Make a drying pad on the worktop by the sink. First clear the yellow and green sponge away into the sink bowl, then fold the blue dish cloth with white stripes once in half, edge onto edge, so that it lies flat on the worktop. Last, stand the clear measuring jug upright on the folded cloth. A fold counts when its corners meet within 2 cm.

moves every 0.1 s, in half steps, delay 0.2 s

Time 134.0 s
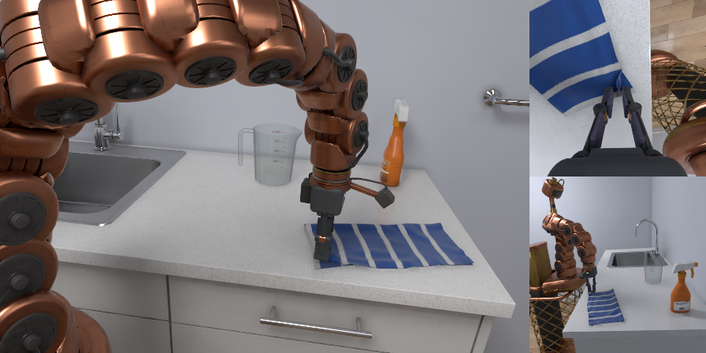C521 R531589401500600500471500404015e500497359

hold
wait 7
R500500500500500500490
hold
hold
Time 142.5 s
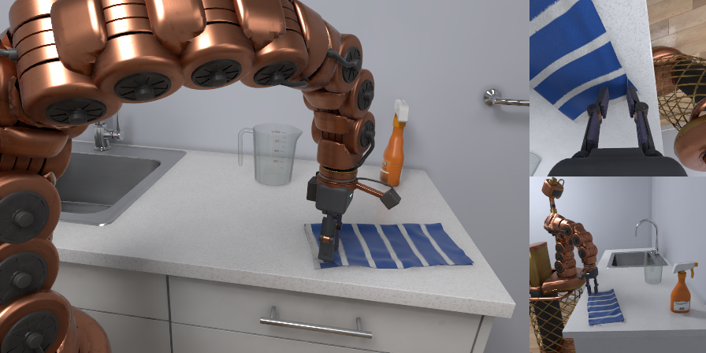C521 R534589402500600500461500408030e501498361

R501514498
R500514500
R500510500
hold
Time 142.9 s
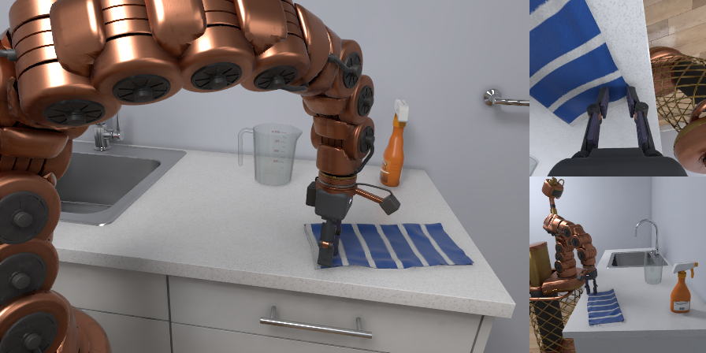C521 R534591401500600500461500408030e502499360

hold
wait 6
R500510500500500500490
hold
hold
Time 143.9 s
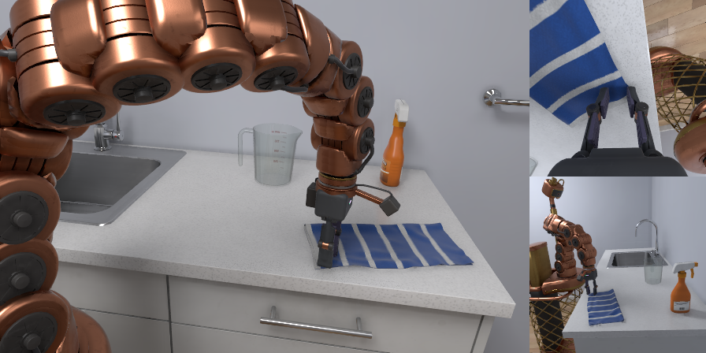C521 R534591401500600500461500408030e502499360

hold
R500510503500500500497
hold
hold
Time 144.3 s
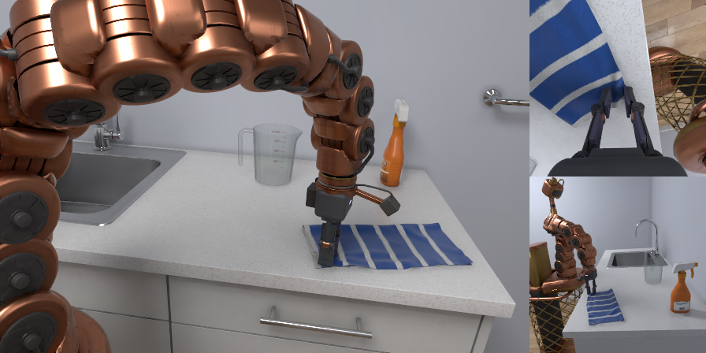C521 R534591401500600499461499408021e502499360

R500510500503500500500
hold
hold
hold
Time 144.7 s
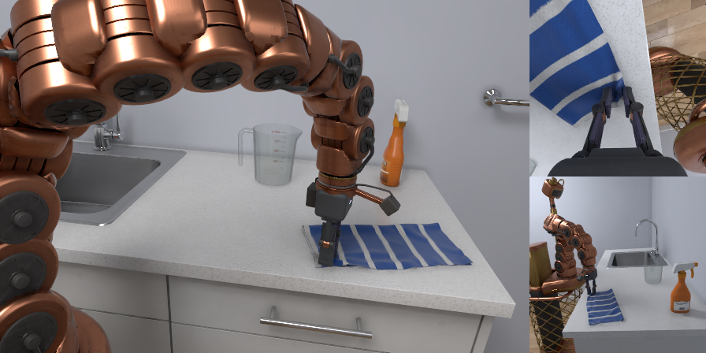C521 R534591401500600499461499408019e502499360

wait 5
R500510503500500500513
hold
hold
hold
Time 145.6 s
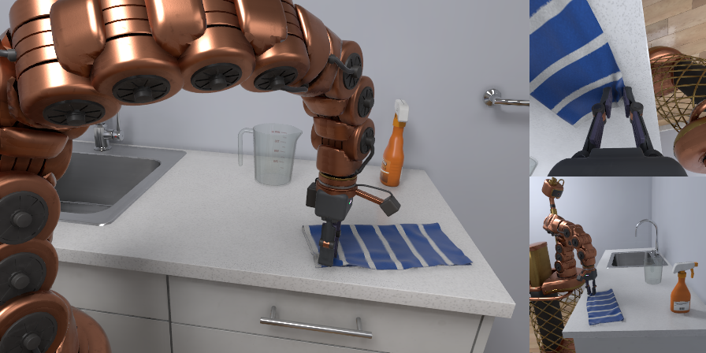C521 R534591401500600500461500408020e502499360

R500508500
R500508500500500500497
hold
R500508500500500500496
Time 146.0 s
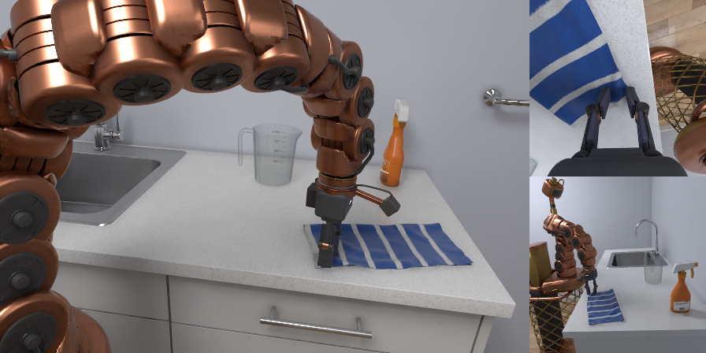C521 R534591401500600500461500408030e502499360

hold
hold
hold
hold
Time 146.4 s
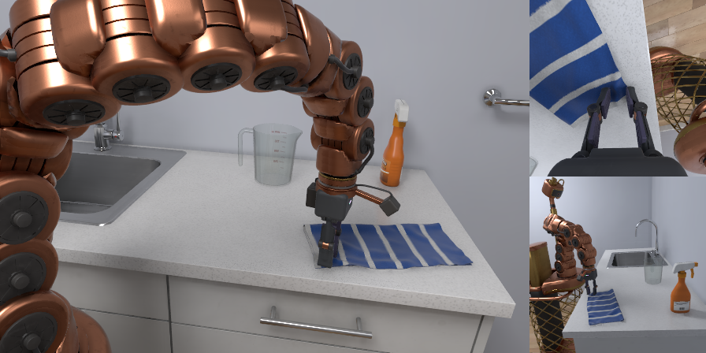C521 R534591401500600500461500408028e502499360

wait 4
R500502500
R500494500
R500484500
R499476502
R500472503500500500503
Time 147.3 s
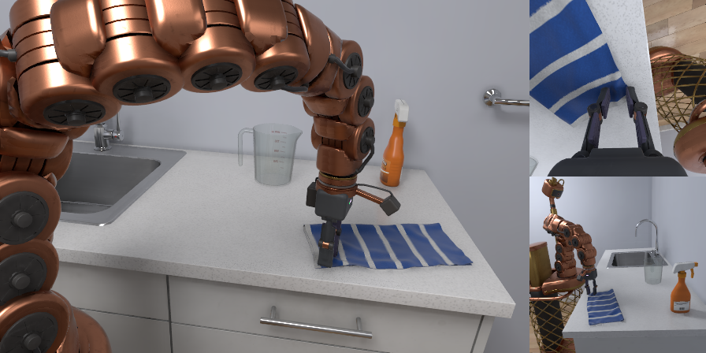C521 R534591401500600500461500408028e502499360

R501474506
R501478506
R500484503
R500490500
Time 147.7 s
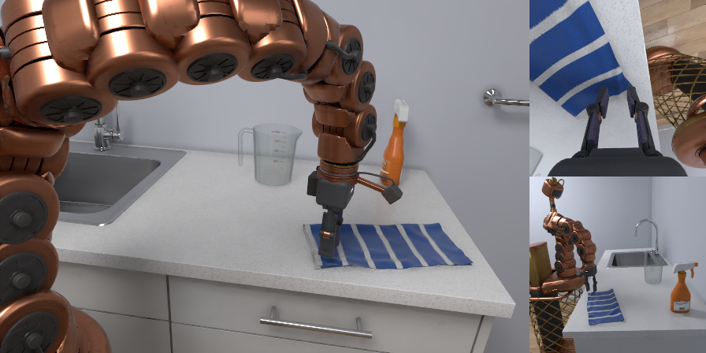C521 R534585401500600500461500408031e500496360

hold
hold
hold
hold
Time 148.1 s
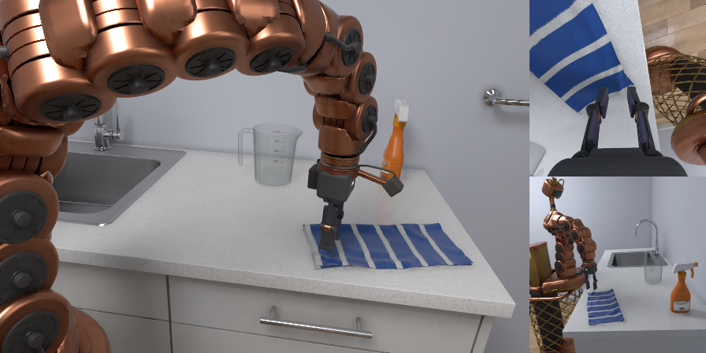C521 R534583402500600500461500408031e500494360

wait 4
R497490510500500500509
R493478520
R489464532
R486454539503502500500
R481444553
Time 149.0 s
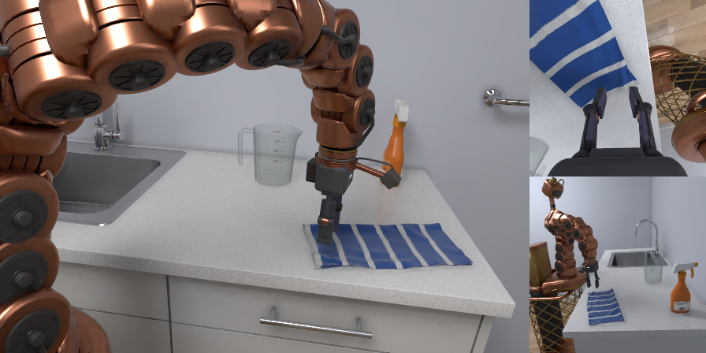C521 R533580405500600500461500408040e499493362

R478438563501502498500
R473444574501502498500
R467454578503502500500
R467462585503504500500
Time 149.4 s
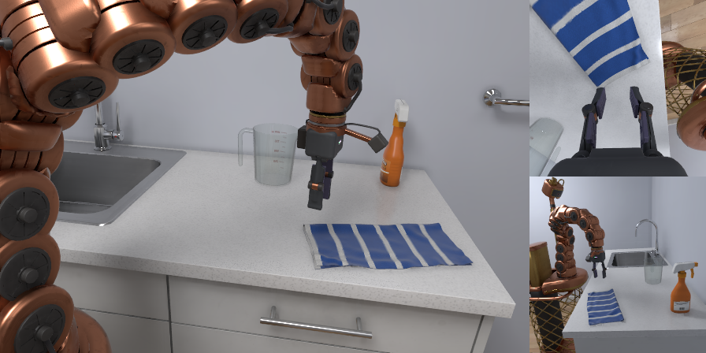C521 R529569414501600501460502408040e494486370

R466468589503504500500
R466474589504504498500
R466474589
R464476593504502498500
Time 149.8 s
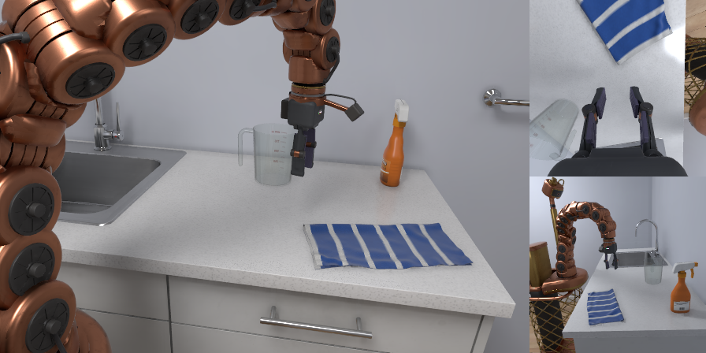C521 R521559434501600503458504409040e488482384

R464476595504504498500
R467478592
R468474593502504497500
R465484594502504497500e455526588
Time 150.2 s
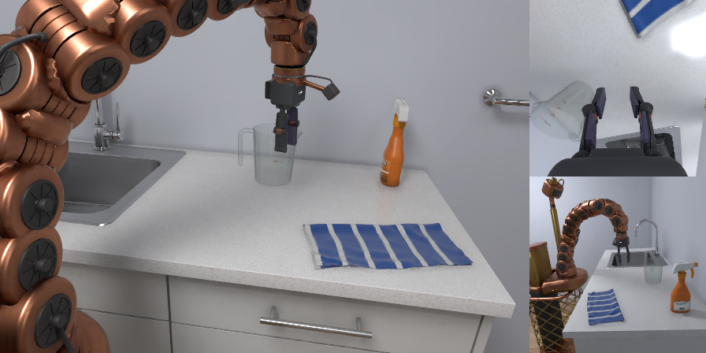C521 R513553454502600505456506411040e480481400

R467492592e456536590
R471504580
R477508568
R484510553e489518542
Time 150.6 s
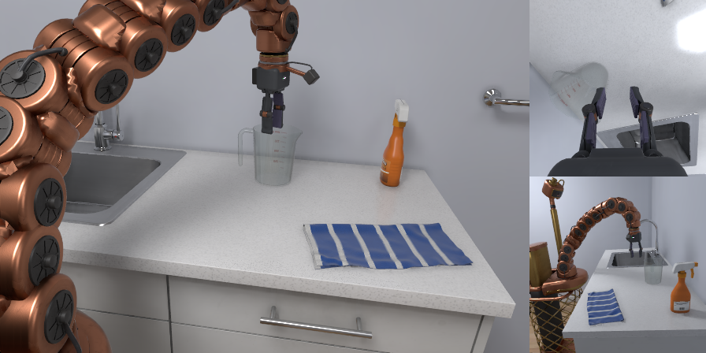C521 R506550471503600506454507411040e471486419

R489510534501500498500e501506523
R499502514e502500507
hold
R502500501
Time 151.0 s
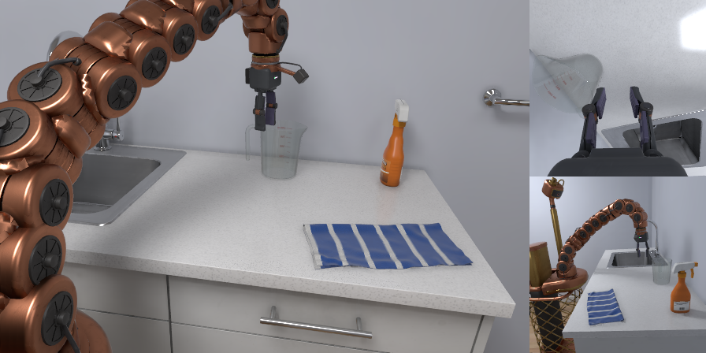C521 R502551482504600506454507411040e467491430

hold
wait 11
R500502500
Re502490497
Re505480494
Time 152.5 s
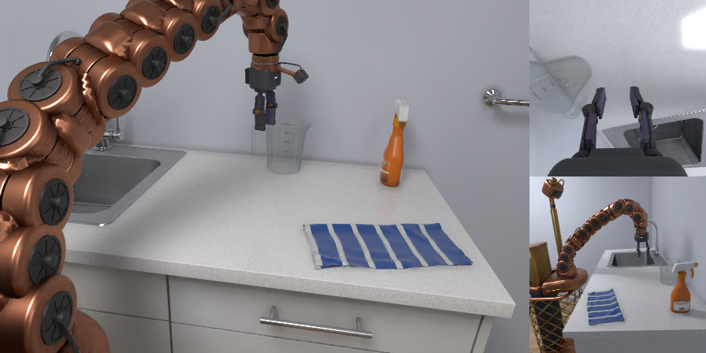C521 R502551483504600507454508412040e467491430

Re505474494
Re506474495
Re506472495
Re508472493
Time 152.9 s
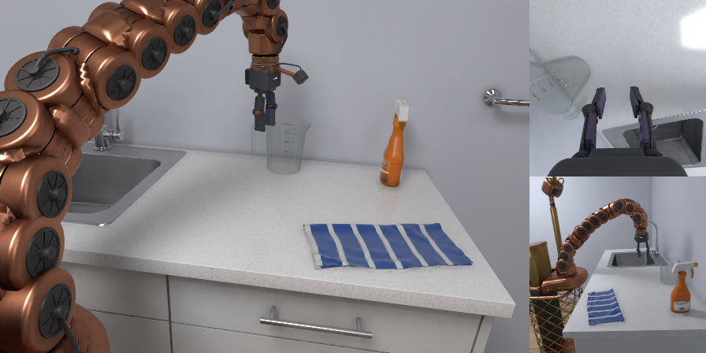C521 R502552483504600507454508412040e468488430

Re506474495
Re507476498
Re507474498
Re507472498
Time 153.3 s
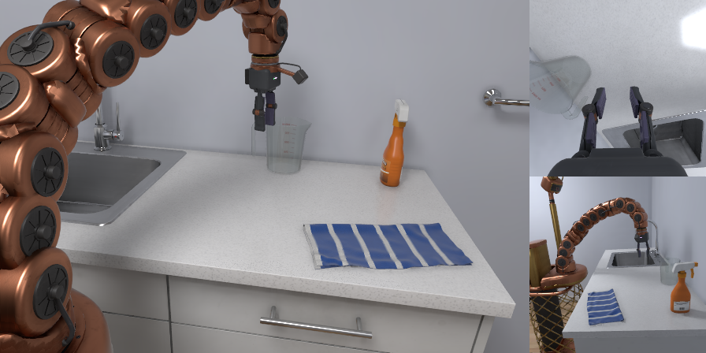C521 R502552483504600507454508411040e469482429

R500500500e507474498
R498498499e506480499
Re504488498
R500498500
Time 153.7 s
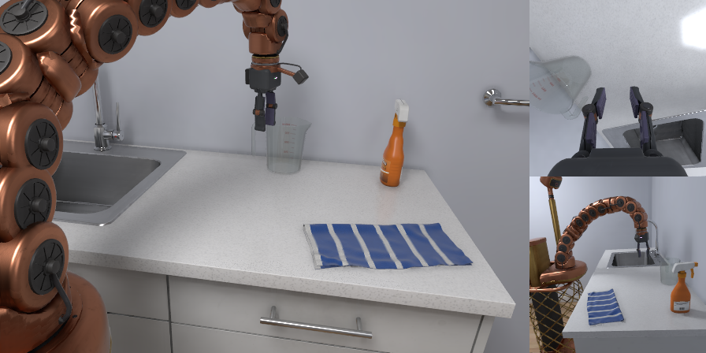C521 R502552483504600507454508412040e471477429

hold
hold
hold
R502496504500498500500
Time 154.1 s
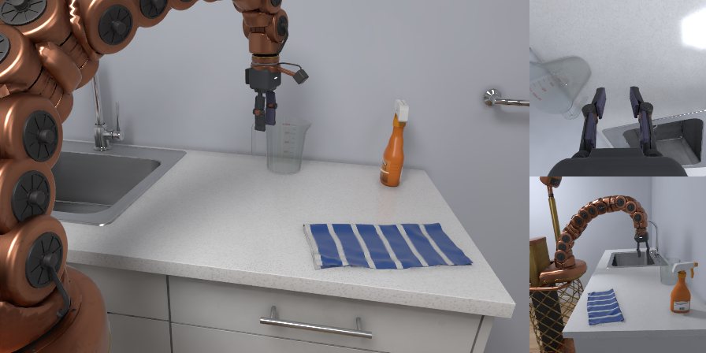C521 R502552483504600507454508412040e471475428

R506494509500496497500
R508490516498492493500
R510488520499490492500
R511484526499488492500
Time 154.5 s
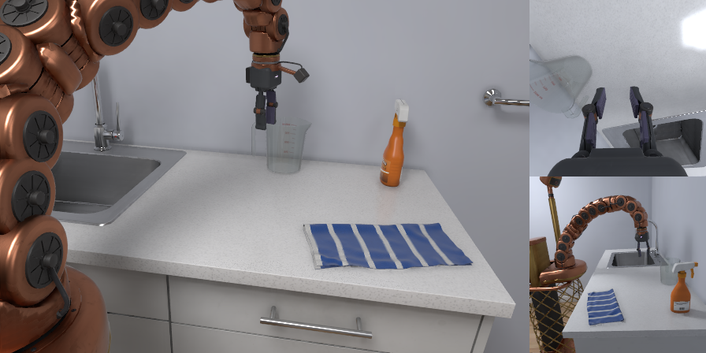C521 R503551484504600507455508411040e471476429

R513484527497486490500
R513488530497486490500
R516492532500486490500
R516498532500486490500
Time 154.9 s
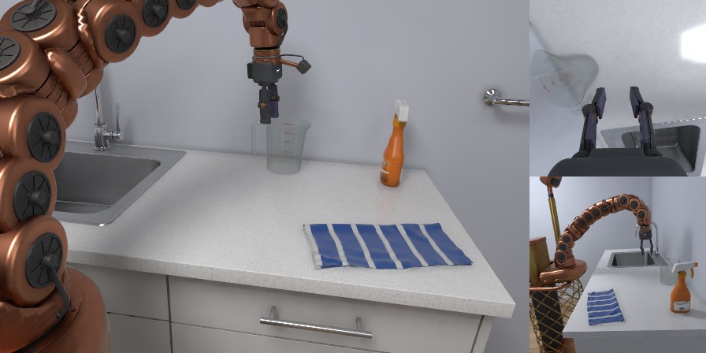C521 R505548489510599506464509407040e468478435

R516498532500486490500
R513502532499486492500
R516500532499486492500
R516502529499488492500
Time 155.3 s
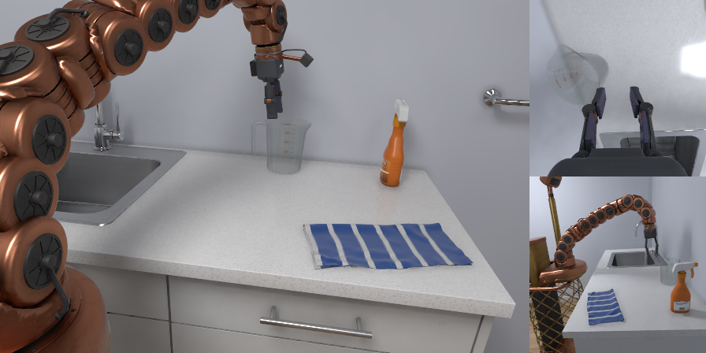C521 R508547496516599506475510404040e467483442

R513504527500490493500e501518518
R507504520502492494500e504504508
R508504513501494496500e508502503
R502502507
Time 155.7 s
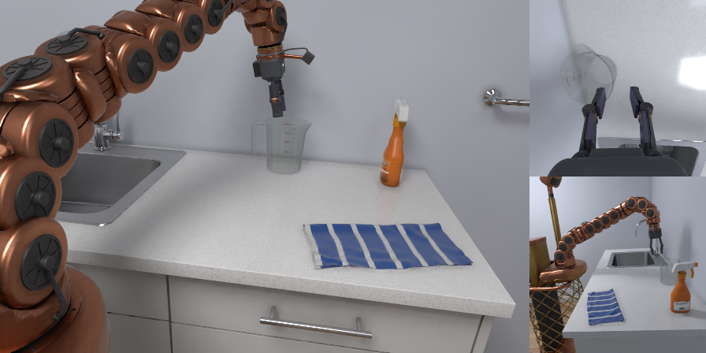C521 R511547502520598507484511402040e467490448

hold
hold
hold
R500500500
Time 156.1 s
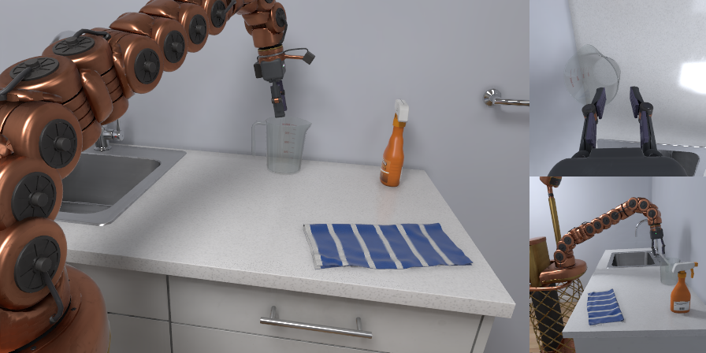C521 R512547504522597508487511402040e468491449

hold
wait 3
R502504501
R503510502
R504516501
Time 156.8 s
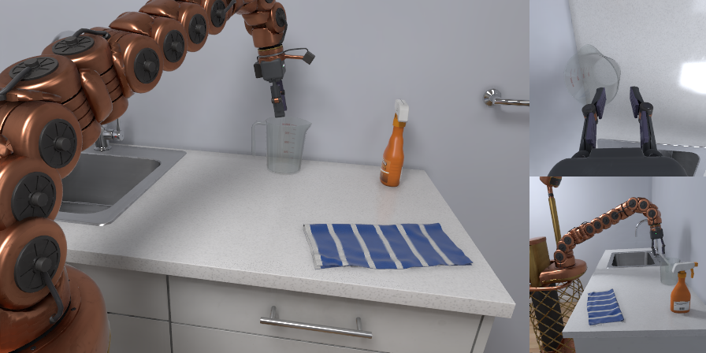C521 R512547504522597508487511402040e468491449

R506520499
R506526499
R506532502
R505532504
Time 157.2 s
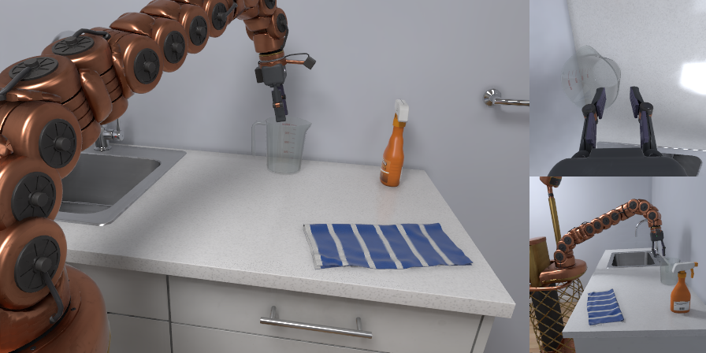C521 R513551504522597508487511402040e468492449

R506530502
R506528502
R506528502
R506528502
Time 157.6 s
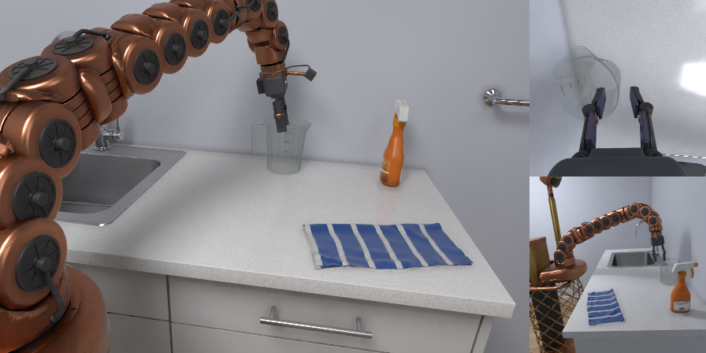C521 R514558505522597508487511402040e469495450

R506524502
R503518502
R502512501
R500506500
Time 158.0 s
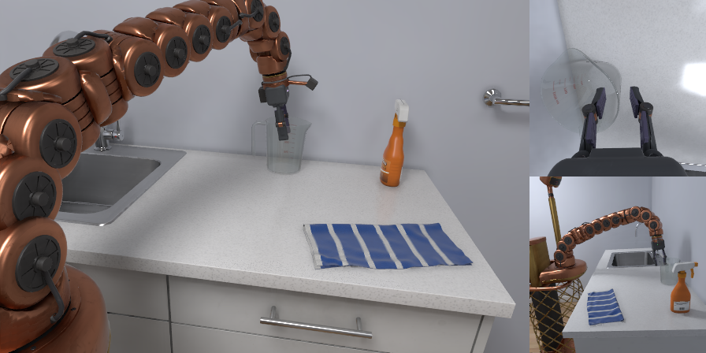C521 R515563505522597508487511402040e470497450

hold
hold
hold
R501500498500500500460
R500500497
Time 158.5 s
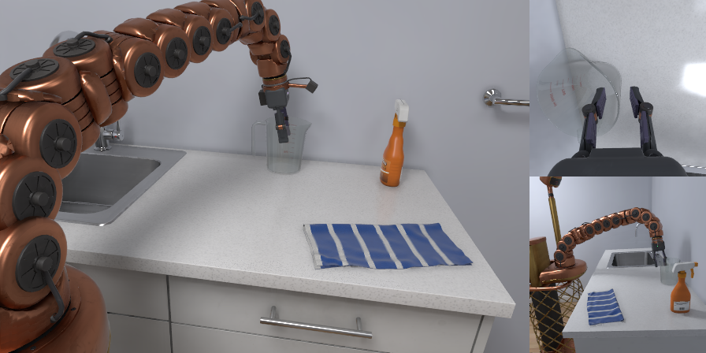C521 R515565505522597508487511402040e470498450

R500500497
hold
hold
hold
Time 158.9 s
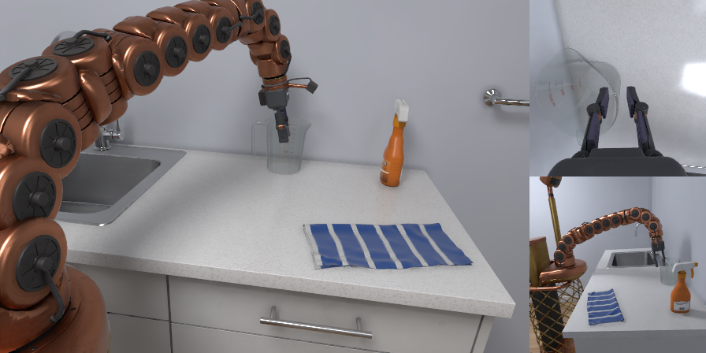C521 R515565505522597508487511402029e470498450

hold
hold
hold
hold
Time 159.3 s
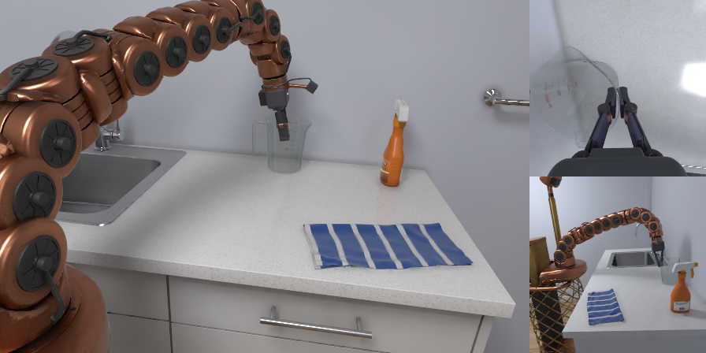C521 R515565505522597508487511402004e471498450

hold
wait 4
R500490497
R498482496
R498474493
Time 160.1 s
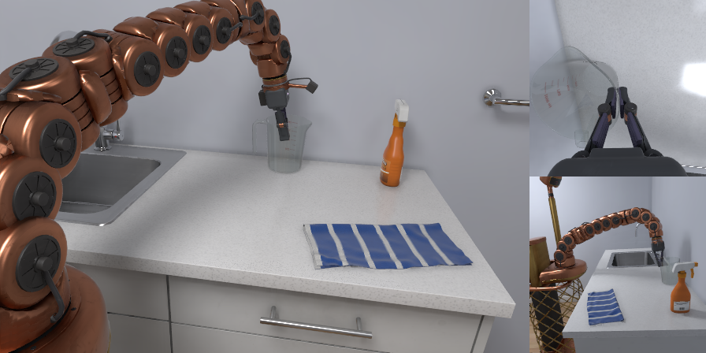C521 R515565505522597508487511401004e471498450

R497468490
R497462483
R499462477
R511464466500502500500
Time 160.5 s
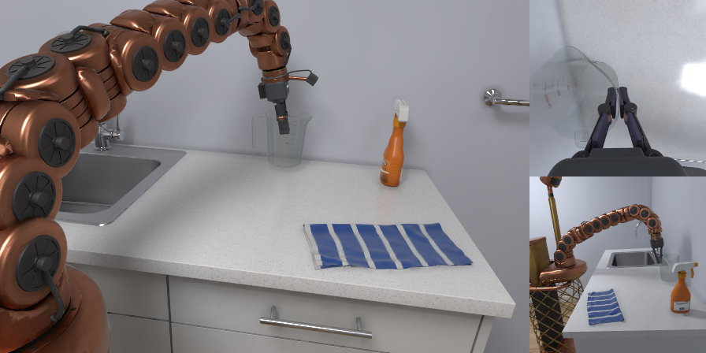C521 R515559503522597508487511401004e470494448

R524472453
R533482445499504502500
R537482443499504502500
R537488440
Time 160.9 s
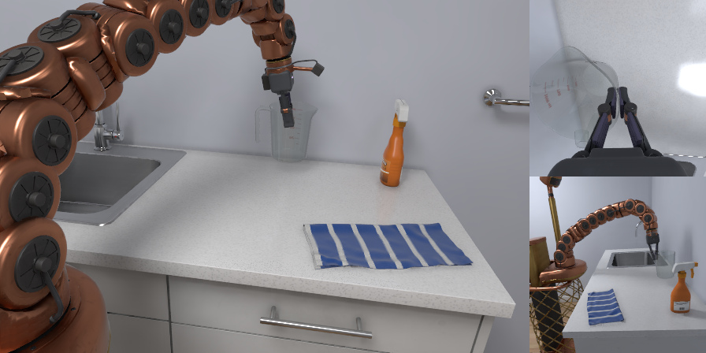C521 R517553496522597508486511402004e471486442

R535496439497504500500
R532494437
R528496436500504500500
R529498434500504500500
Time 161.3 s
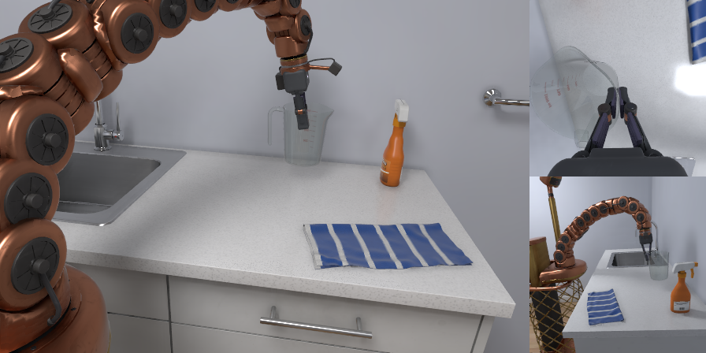C521 R526551482522597506483510402004e477480433

R526498435499504502500
R526498435499504502500
R524500433499504502500
R524498433500504500500
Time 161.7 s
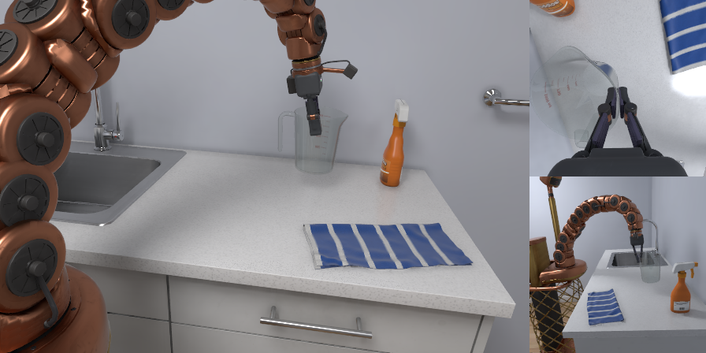C521 R532551468522597505480509402004e482474421

R526496435500504500500
R524500433499504502500
R528496436499504502500
R526494435500504500500
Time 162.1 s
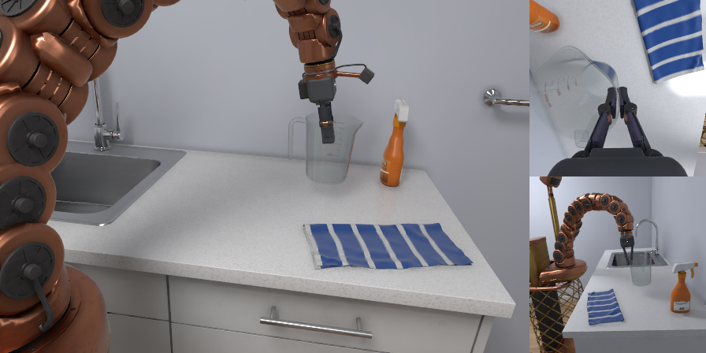C521 R537551456522597504478509403004e487470410

R526498435
R526500432499504502500
R527498430
R527498430500504500500
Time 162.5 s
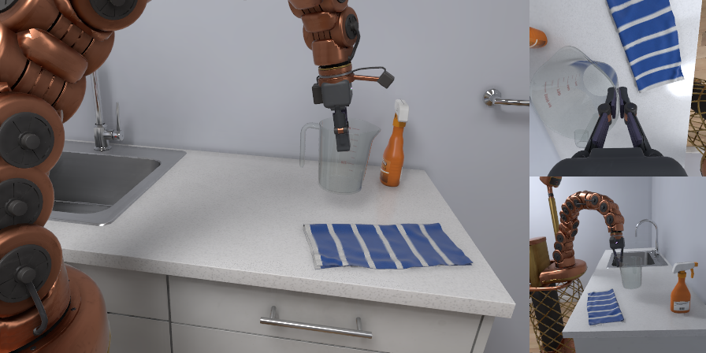C521 R544551440522597503476508403004e491468399

R527498430498504499500
R526498432497504500500
R526498435499504502500
R528498436500504500500
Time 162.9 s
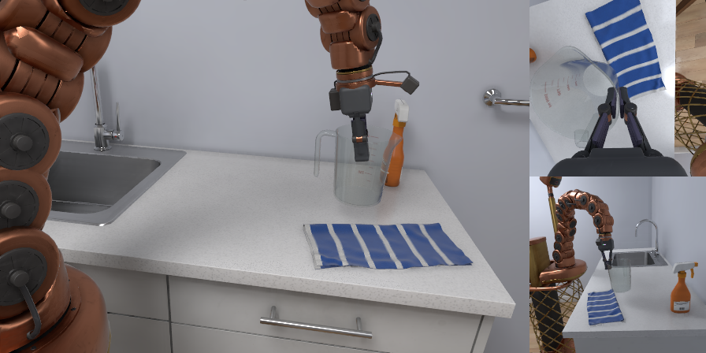C521 R549551427522597502473508404004e495466388

R527502440500504500500
R522504447
R520508453
R517510460
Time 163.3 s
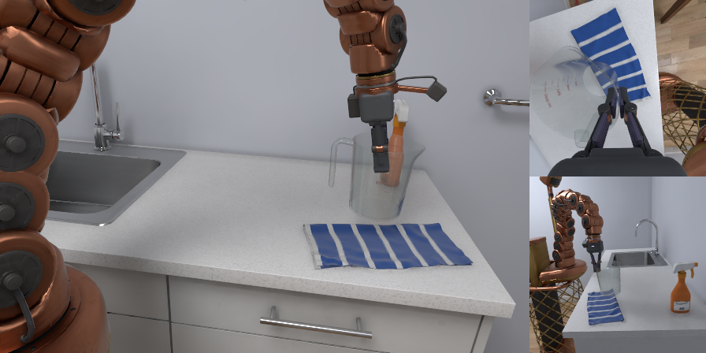C521 R555551413522598501470507405004e499466378

R514512468
R511510476
R506508482
hold
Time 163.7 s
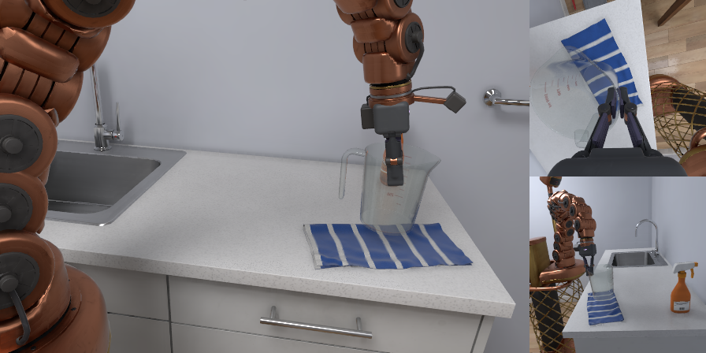C521 R559553405522598500470507405004e502467372

hold
R500498500
hold
hold
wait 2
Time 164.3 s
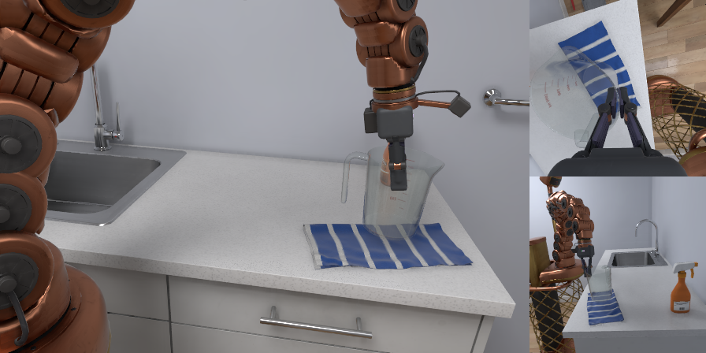C521 R560554402522598500470507405004e503468370

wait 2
R499504502
R499510502
R499516502499500502500
R497518500
R497520500497500500500
R497520500
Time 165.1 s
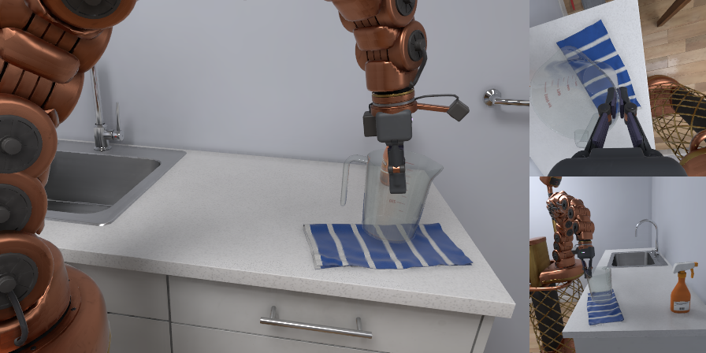C521 R560556402521598500470506405004e503469371

R499518502499500502500
R499514502
R499512502499500502500
R497512500
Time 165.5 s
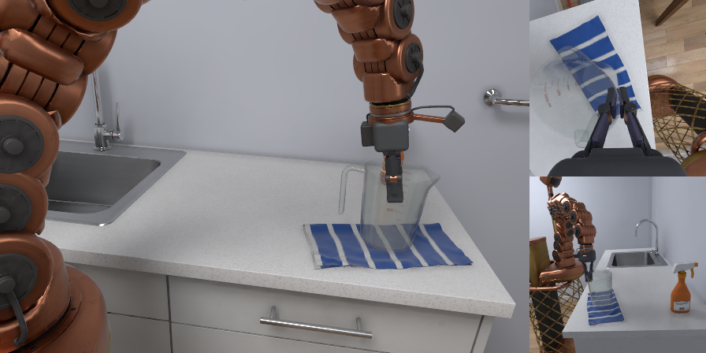C521 R560561403521598498470505405004e504471372

R500508500
R500504500
R500504500
hold
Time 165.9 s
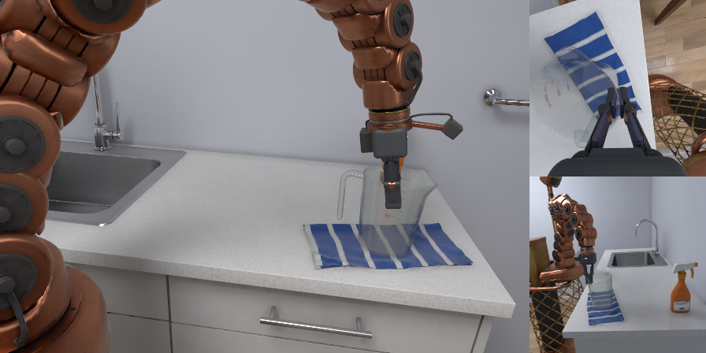C521 R559563403520598497470503405004e505473373

R500500500
hold
hold
hold
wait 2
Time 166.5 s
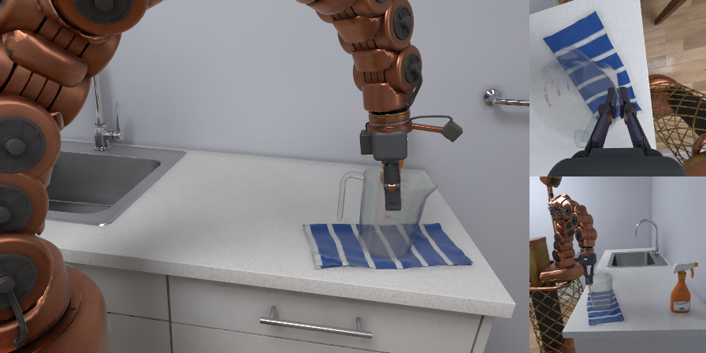C521 R559564403520598497470504405004e505473373

hold
hold
R500502500
R500504500
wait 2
R500502500
hold
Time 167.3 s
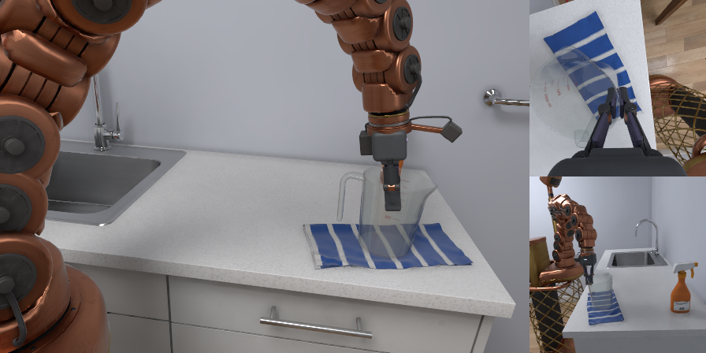C521 R559565403520598498470504405004e505473373

hold
hold
hold
R500502500500500500532
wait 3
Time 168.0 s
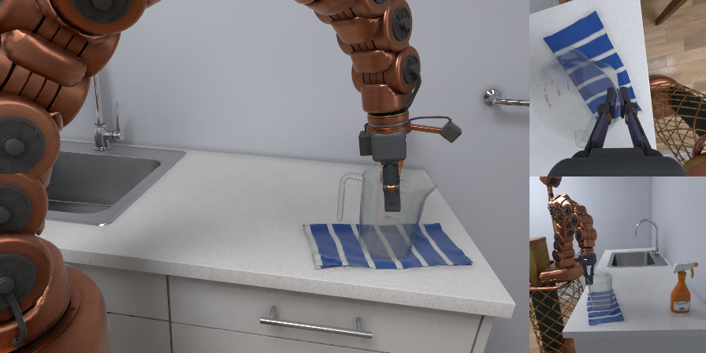C521 R559565403520598498470504405009e505473373

hold
hold
hold
hold
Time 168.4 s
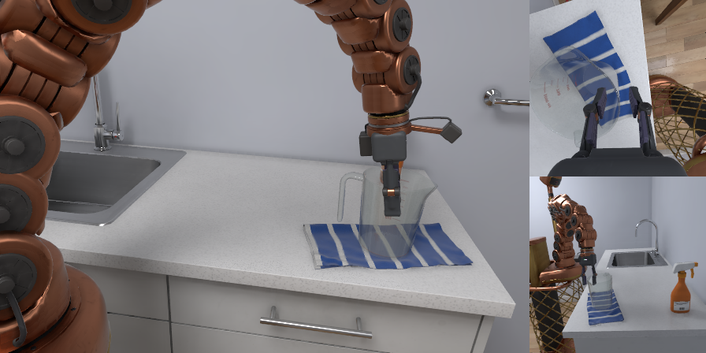C521 R559565403520598498470504405037e505473373

R499494502
R499488502
R497482500
R494478498
R490470500
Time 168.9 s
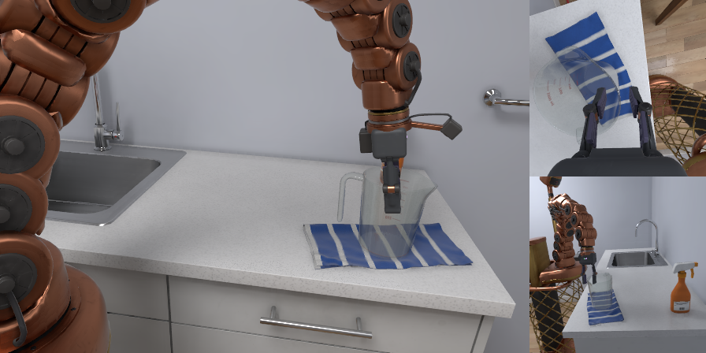C521 R559564403520598498470504405038e505472373

R490464503
R490460503
R490458503
R490456500
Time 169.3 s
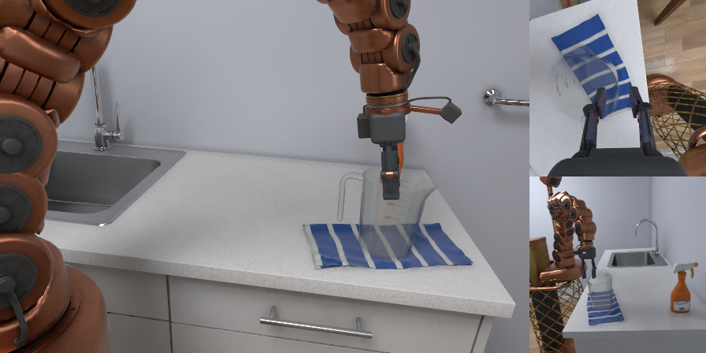C521 R557556403520598498470504405038e502469372

R491454498
R486458495499502502500
R480466493500502503500
R472474487500502503500
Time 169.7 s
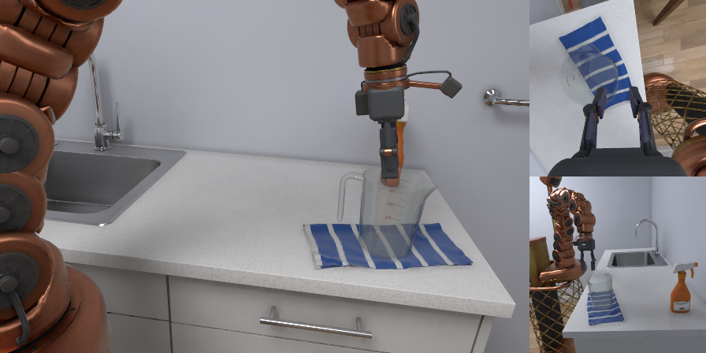C521 R555547403520598498470504405038e499464371

R466480482500504503500
R461482481499504504500
R461482479501504506500
R462484477501504506500
